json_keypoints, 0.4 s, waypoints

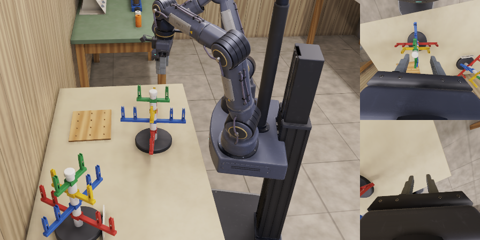R 455 -306 152, 0 0 -100, -16 -99 0, 33. L 369 87 382, 1 0 -100, -1 100 0, 56. Base. Camera 164 1361 1071, 9 -81 -59, -99 -13 3
{"right": {"points": [454.5, -306.6, 271.9, 458.6, -280.2, 152.0, 450.4, -332.2, 151.8]}, "left": {"points": [368.2, 87.1, 501.7, 368.4, 124.7, 381.6, 369.5, 49.0, 381.8]}, "base": [0.0, 0.0, 0.000]}

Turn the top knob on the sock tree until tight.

{"right": {"points": [454.5, -306.5, 271.9, 458.7, -280.2, 151.9, 450.5, -332.2, 151.8]}, "left": {"points": [281.2, 121.1, 500.2, 261.0, 152.9, 380.1, 301.2, 88.7, 380.2]}}
